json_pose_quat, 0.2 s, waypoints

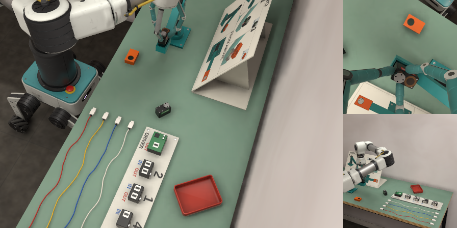R 516 -21 155, 0 0 -100, -8 100 0, 23, tips 0 -16 199, 16 8 199, -17 10 200. Camera 846 -807 1095, -17 49 -86, 90 42 6
{"arm": {"position": [0.516, -0.021, 0.155], "rotation": [0.000, -0.042, 0.999, -0.001], "gripper": 0.023, "thumb": [0.000, -0.016, 0.199], "index": [0.016, 0.008, 0.199], "middle": [-0.017, 0.010, 0.200]}}

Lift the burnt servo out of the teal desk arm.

{"arm": {"position": [0.516, -0.021, 0.165], "rotation": [-0.001, -0.047, 0.999, 0.000], "gripper": 0.008, "thumb": [0.000, -0.005, 0.195], "index": [-0.002, -0.001, 0.193], "middle": [0.001, -0.001, 0.193]}}
